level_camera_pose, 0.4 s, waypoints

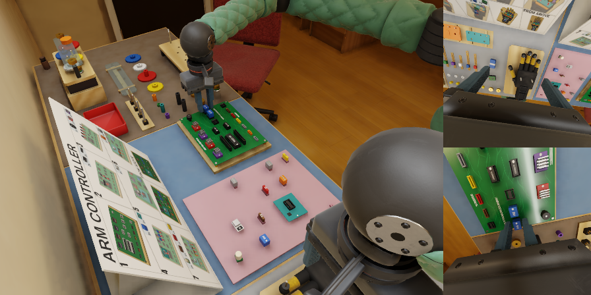R -83 585 761, 0 100 0, -87 0 -50, 23. L 120 395 136, 0 100 0, -46 0 89, 110. Camera 628, -4 71 71, 100 6 0
R479646440500600500413500450023 L530599284500600500454500589110

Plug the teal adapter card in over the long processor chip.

R486641429500600500413500450027
